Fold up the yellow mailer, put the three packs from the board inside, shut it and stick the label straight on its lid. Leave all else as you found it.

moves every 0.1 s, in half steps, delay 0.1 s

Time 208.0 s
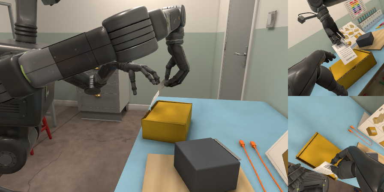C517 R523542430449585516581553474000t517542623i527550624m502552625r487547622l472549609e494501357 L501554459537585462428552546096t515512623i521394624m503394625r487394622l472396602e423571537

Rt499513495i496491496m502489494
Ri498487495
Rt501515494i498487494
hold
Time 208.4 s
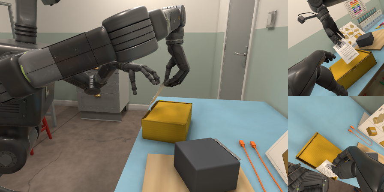C517 R523542430449585516581553474000t515542624i522552625m504551625r487547622l472549609e494501357 L501554459537585462428552546096t515512623i521394624m503394625r487394622l472396602e423571537

Rt501517493
hold
Rt502518493
Rt502518492i498487494
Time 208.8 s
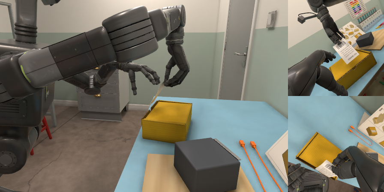C517 R523542430449585516581553474000t515542624i522552625m504551625r487547622l472549609e494501357 L501554459537585462428552546096t515512623i521394624m503394625r487394622l472396602e423571537

Rt502519492m500490494
hold
Rt502520492i497486494
Rt502521491m503491495
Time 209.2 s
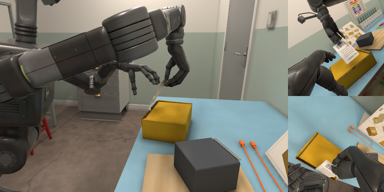C517 R523542430449585516581553474000t515542624i523552625m502551625r487547622l472549609e494501357 L501554459537585461428552546096t515512623i521394624m503394625r487394622l472396602e423571537

Ri497485493
Rt503522490i498484492
R501502498507496498500t504522490m501490494
R505510496516488495500t506523490i501483492m500489494
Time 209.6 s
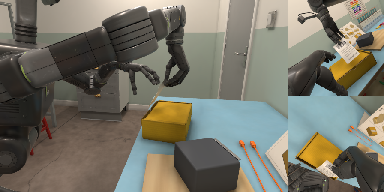C517 R523542430449585516581553474000t513542624i518552625m504551625r487547622l472549609e494501357 L501554459537585462428552546096t515512623i521394624m503394625r487394622l472396602e423571537

R508516493519486494500t507524489
R510520493516490495500
R511520496510494497500t502524489i496486493m503492496
R511522496
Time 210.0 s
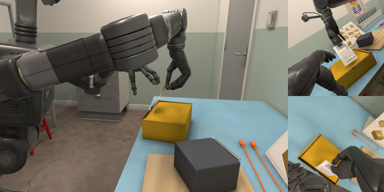C517 R524544430451584521584553485000t517541624i524551625m502550624r487547622l472549609e494505351 L501554459537585461428552546096t515512623i521394624m503394625r487394622l472396602e423571537

R514520495t501520492i498486494m503492496
R519518492t505520492i503484493
R522518491
R519520492t503522491m501491495
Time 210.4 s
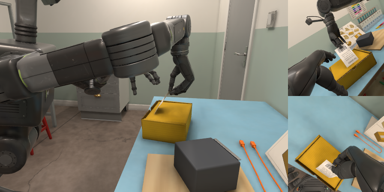C517 R528549429451584522584552488000t515541624i520552625m504551625r487547622l472549609e494508350 L501554459537585462428552546096t515512623i521394624m503394625r487394622l472396602e423571537

R515522494t505522490i503483492
R511526496
R511528496t505524489
R508528496e503510502
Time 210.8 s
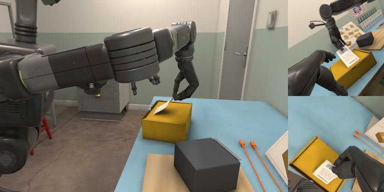C517 R531554428451584522584552488000t514541624i518551625m504550625r487547622l472549609e495510350 L501554459537585462428552546096t515512623i521394624m503394625r487394622l472396602e423571537

R505518496e502504501
R501508498
hold
L498498499
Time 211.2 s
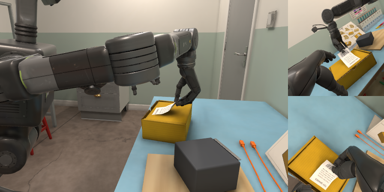C517 R533558427451584522584552488000t514541624i518551625m504551625r487547622l472549609e495512350 L501554459537585462428552546096t515512623i521394624m503394625r487394622l472396602e423571537

hold
hold
hold
hold
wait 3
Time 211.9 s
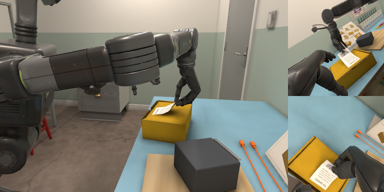C517 R533558427451584522584552488000t514541624i518551625m504551625r487547622l472549609e495512350 L501554459537585462428552546096t515512623i521394624m503394625r487394622l472396602e423571537

Ri501482491
hold
Rt503524489i500483492
Ri498487493
hold
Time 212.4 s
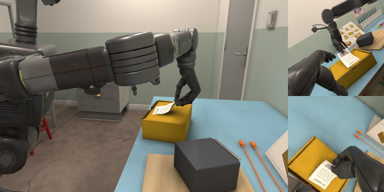C517 R533558427451584522584552488000t516541624i522551625m504551625r487547622l472549609e495512350 L501554459537585462428552546096t515512623i521394624m503394625r487394622l472396602e423571537

hold
hold
hold
hold
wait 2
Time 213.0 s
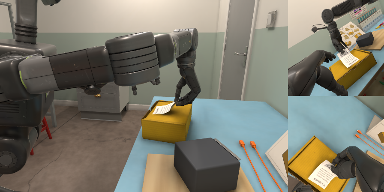C517 R533558427451584522584552488000t516541624i523551625m504551625r487547622l472549609e495512350 L501554459537585462428552546096t515512623i521394624m503394625r487394622l472396602e423571537

hold
hold
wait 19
Rt503525489i496486494
hold
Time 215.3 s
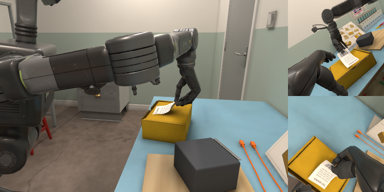C517 R533558427451584522584552488000t516541624i523551625m504551625r487547622l472549609e495512350 L501554459537585462428552546096t515512623i521394624m503394625r487394622l472396602e423571537

Rt503524489i498484493
Rt505523489i501482492
Ri502481491
hold
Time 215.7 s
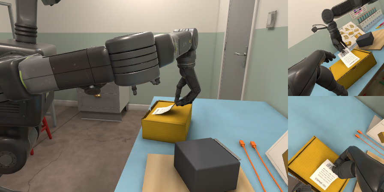C517 R533558427451584522584552488000t514542624i517552625m504550625r487547622l472549609e495512350 L501554459537585462428552546096t515512623i521394624m503394625r487394622l472396602e423571537

hold
Rt501524489i498484492
hold
hold
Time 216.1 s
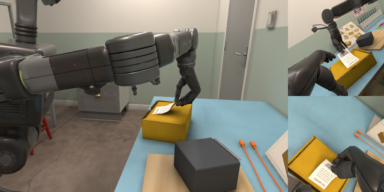C517 R533558427451584522584552488000t516542624i521552625m504550625r487547622l472549609e495512350 L501554459537585462428552546096t515512623i521394624m503394625r487394622l472396602e423571537

Ri501482492
hold
hold
hold
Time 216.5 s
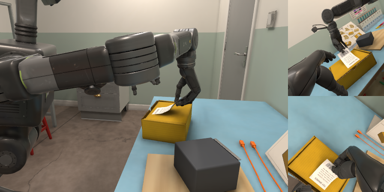C517 R533558427451584522584552488000t515542624i518552625m504550625r487547622l472549609e495512350 L501554459537585462428552546096t515512623i521394624m503394625r487394622l472396602e423571537

hold
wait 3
Ri502482491
hold
hold
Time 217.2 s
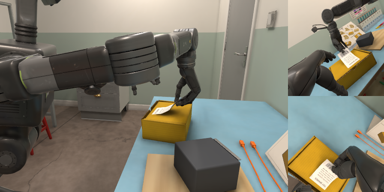C517 R533558427451584522584552488000t515542624i518552625m504550625r487547622l472549609e495512350 L501554459537585462428552546096t515512623i521394624m503394625r487394622l472396602e423571537

hold
hold
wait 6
Rt501524489m501492496
hold
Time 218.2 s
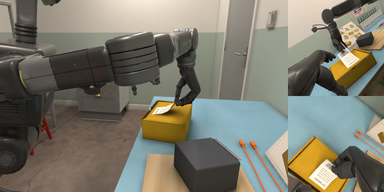C517 R533558427451584522584552488000t515542624i519552625m504550625r487547622l472549609e495512350 L501554459537585462428552546096t515512623i521394624m503394625r487394622l472396602e423571537

hold
hold
hold
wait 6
R497498498 L501518476
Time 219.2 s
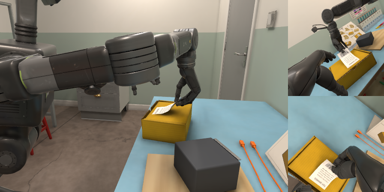C517 R533558427451584522584552488000t515542624i519552625m504550625r487547622l472549609e495512350 L501554459537585462428552546096t515512623i521394624m503394625r487394622l472396602e423571537

R497500498 L503538452
R496502495 L505548436
R496502495 L506546435
L505546439
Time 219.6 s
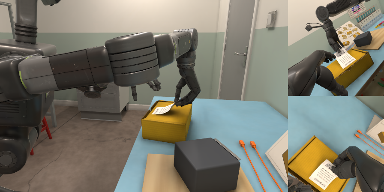C517 R533559427451584522584552488000t515542624i519552625m504550625r487547622l472549609e495512350 L502560451536585461428552546096t515512623i521394624m503394625r487394622l472396602e425576532

L502546447
L501544458
L501540468
R498498499 L500532483
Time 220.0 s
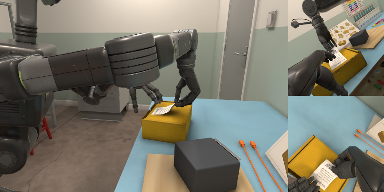C517 R532559426451584522584552488000t515542624i519552625m504550625r487547622l472549609e495512349 L503570440536585462428552546096t515512623i521394624m504394625r487394622l472396602e427583523

L498524493
L497516500
R497498500 L499514502
L499510502
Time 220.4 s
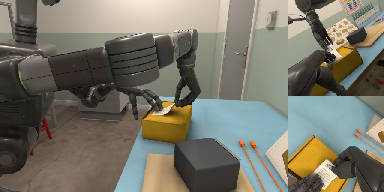C517 R533559426451584522584552488000t515542624i519552625m504550625r487547622l472549609e495512349 L503575438537585461428552546096t515512623i521394624m504394625r487394622l472396602e425586521

hold
Rt500523489m501493496 Lm500502500
hold
Lm500503501r501500500
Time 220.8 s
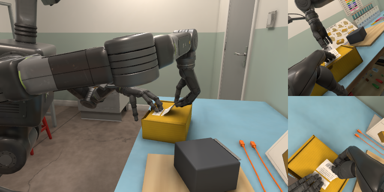C517 R532559426451584522584552488000t515542624i519552625m504550625r487547622l472549609e495512349 L503577438537584461429553546096t515512623i521394624m504392625r487393622l472396602e424586521

hold
Lr500501500
Lm500504501r500501500
hold
R497498500
Lm500505501
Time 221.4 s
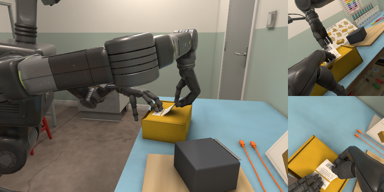C517 R532559426451584522584552488000t515542624i519552625m504550625r487547622l472549609e495512349 L503577438537584461429553546096t515512623i521394624m504392625r488393621l472396602e424586521

hold
hold
Lm500505501
hold
Lm500506501
hold
hold
hold
Lm500507502
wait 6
Lm500507501
hold
hold
hold
hold
hold
Lm499508501
hold
Lm499508500
hold
hold
Lm500507501
hold
hold
Rt499523489i500483492m500494497 L499506502m500507502
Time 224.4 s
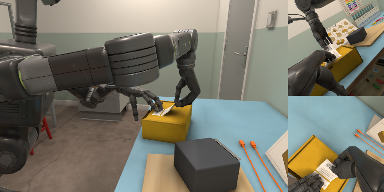C517 R532559426451584522584552488000t515542624i519552625m504550625r487547622l472549609e495512349 L503576438537584461429553546096t515512623i521394624m504394625r488393621l472396602e424586521

L499508502
L499510502
R499500502i498485493m501495498 L499512502
R500504500
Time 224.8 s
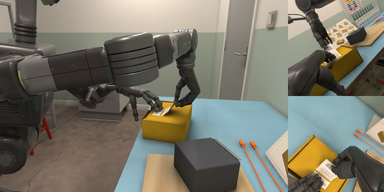C517 R532559426451584522584552488000t516542624i522552625m503550625r487547622l472549609e495512349 L503577438538584461429554546096t515512623i521394624m504393625r488393621l472396602e423587522

R503510500
R501514498i501481491m501494497 L500510500
R501514498t500517493i502484493m500495497 Lm499509502
R497512500t500506498i501495498m500498499
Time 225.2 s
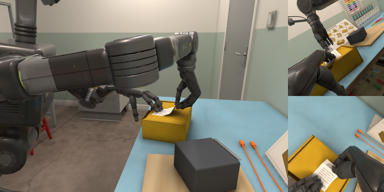C517 R533561426451584522584552488000t514542624i519552625m504551625r487547622l472549609e495513350 L503577438539583461430554546096t515512623i521394624m504393625r488393621l472396602e423587522

R494510501t499500500i498501500m500501500 Lm499509502r499500500
R494506501t499499500i498502500m500502500r500502500l500502500
Rt499499499i499502500m500502500r500503500l500503500 Lm499510502
Rt499498499i499503500m500502500r500504500l500504500
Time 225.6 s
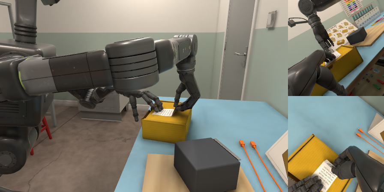C517 R533563426451584522584552488000t514540624i519554625m503553626r487548622l472550609e495514349 L503577438539583461430554546096t515512623i521394624m504392625r487393621l472396602e423587522

R498500499t500495500i499507500m500507500r500507500l500507500
Rt500494501i501508500m500507500r500511500l500508500
Rt501496501i502507501l499508500 Lm499511502
Ri502505501l500506500 Lr500501501
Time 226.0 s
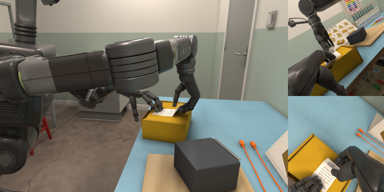C517 R533563426451584522584552488010t514535624i519560625m503560625r487558622l472558609e495514349 L503577438539583461430554546096t515512623i521394624m504393625r487393621l472396602e423587522

Ri502503501 L501504498m499511502
Ri502502500 L504492498r501500500
Ri502501500 L508488496
Ri502500500 L516488492
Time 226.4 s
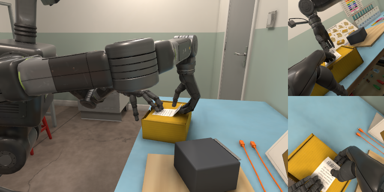C517 R533564426451584522584552488013t515534624i521563625m503561626r487561622l472563609e495514349 L504576438538584461429553546096t515512623i521394624m504397626r488393622l472396602e424586521

L524492488
Ri501499500 L529496484m500502500
Ri500499500 L527502488m500499500
L516510492502500501500m500497500
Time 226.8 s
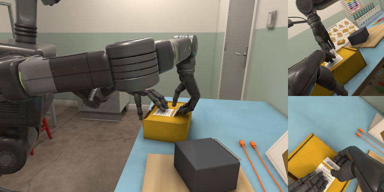C517 R533563426451584522584552488013t515534624i523562625m503561626r487561622l472563609e495514349 L509575436537585461428552546096t515512623i521394624m504402626r488393622l472396602e429585519

Ri499499500 L506518495m500496500
Ri499498500 L502522497m500497500
R496496499t500496500i499503500m501504500r500504500l500504500 L501520498
R493494500
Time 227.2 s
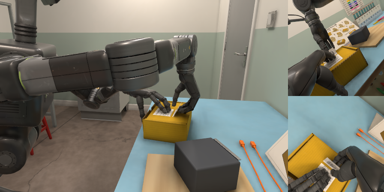C517 R532563426451584522584552488013t515533624i522561626m504561626r487561622l472563609e495514349 L510577435538584461429553546096t515512623i521394624m504392625r488393621l472396602e429586517

R492492501i499504500m500503500 L501512498r499501500
R492494501 Lm499505501
R492492501 Lm499506501
R489490502
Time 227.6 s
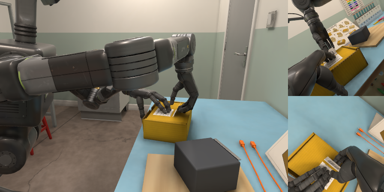C517 R531562427451584522584552488021t515530625i521566626m504564626r487565622l472567609e495514349 L510577435539584461430554546096t515512623i521394624m504391624r488393621l472396602e429586517

R486488502i500499500 Lm499507502
R486488502 Lr500501501
R489484502i500497499 Lm499508502
R494478501 Li499501500
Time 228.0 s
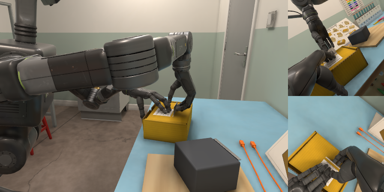C517 R529561427451584522584552488022t515530624i521568626m504566626r487565622l472567609e495513349 L511577435539584461430554546096t515512623i521394624m504391624r487392621l472396602e429586517

R500474500i500495499m500498499 Lm499509502r500502501
R502470501m501496498
R500474500i500493498 Lm500511503
R500474500i500493498m501496498 Li501500500m500512503r500503500
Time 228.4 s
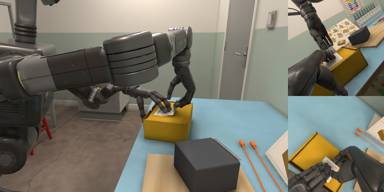C517 R528557427451584522584552488023t515530624i521568626m504566626r487565622l472567609e495512349 L511576435540583461430555546096t515512623i520395624m504389624r487392622l472396602e429586517

R504472498m500496498 Lm500514503
R510466497i500492498m500496499e496480505 Lm500515503r500504501
R511466496i500496499m500496499 Li500499500m499513502r500502501
R512470494i500499500m500500501
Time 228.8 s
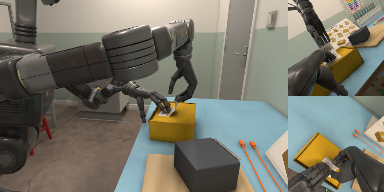C517 R530551427451584522584552488018t515530624i521562625m504563624r487565622l472567609e494509349 L511577435539583461430555546096t515512623i521395624m504393626r488394621l472396602e429586517

R511478496i500501500m500502501
R507488498i500503501 Lr499500500
hold
R498498499
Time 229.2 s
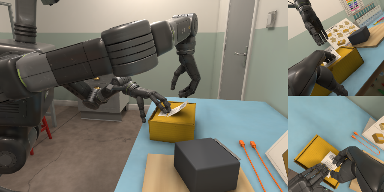C517 R532548426451584522584552488019t515530624i521563625m504564625r487565622l472567609e494507351 L511577435539583461430554546096t515512623i521394624m504393625r488394622l472396602e429586517

hold
Lm500512501
Lr500499500
L500502500
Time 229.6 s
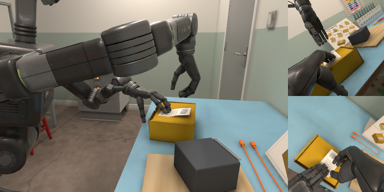C517 R532548426451584522584552488019t515530624i521564625m504564625r487565622l472567609e494507351 L511577435539583461430554546096t515512623i521394624m504393625r487394622l472396602e429586517

R497500500500502497500t500498500i500503500m500503500r500502500l500502500 L499492502m500512502
R488510506495504486500t500496500i500504500m500504500r500503500l500504500 L499484502
R478520513491506476500t500498500i500502500m500502500r500502500l500502500 L497476508502498504500
R468528519488508469500t501495500i500505500m500505500r500505500l500505500 L493466542502492507500m500506501
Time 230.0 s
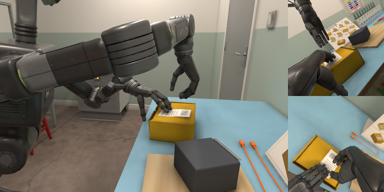C517 R531550427456587521587547486025t514527625i521567625m504567625r487567622l472569609e494507350 L511575435537585462429552546096t515512623i521394624m504400626r487393622l472396602e431585517

R467530521489508467500t501498500i500502500m500502500r500502500l500502500 L494458582504484508500m500498500
R469530522489508467500t500493500i500506500m500506500r500506500l500506500 L493456607504480508500m500491499
R472532521491508468500i500505500l500505500 L491458613504478508500t500498500i500504501m500494498r501503500l500502501
R482538514493506480500 L479460612506476509500t500497501i500505502m500498499r501504500
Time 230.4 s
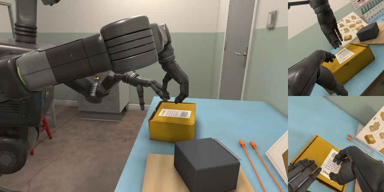C517 R526556431478596516594526478035t515522625i521572625m504572625r487572622l472574609e494505350 L510568451537587468421548539096t515512623i521394624m504398626r487393622l472396602e429580524

R491542506e506512512 L467458608507474510500t500490503i500509502m500506500r500507500l500504502
R497544500e505514506 L455458604507474510500t500495501i500504500m500503500r500503500l500501501
R500538500e504516501 L452460601506474512500t500491502i500503501m500501500r500505500l500504502
R498532499e504518501 L452460601506474512500t500502499i500499499m500501499r500501500l500498499
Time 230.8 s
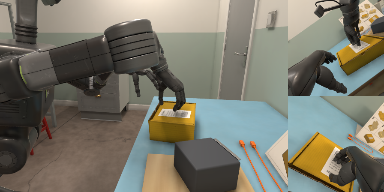C517 R525565432484598514595519475040t515519624i521574625m504574625r487574622l472577609e494507353 L504560473536591478413541527087t515504625i521402626m504401626r488399622l472399604e423573536

R500526497e503512500 L454458603507474510500t500499499i500503500m500504500r500504500l500501501
L455456604507474510500i500506499m500505500r500504500l500505503
R497516498m500502501 L456458602506474512500t500495499m500505500r500506500l500509504
R497516498500500503500m499503502r500501500 L458460601506474512500m500505500l500509504
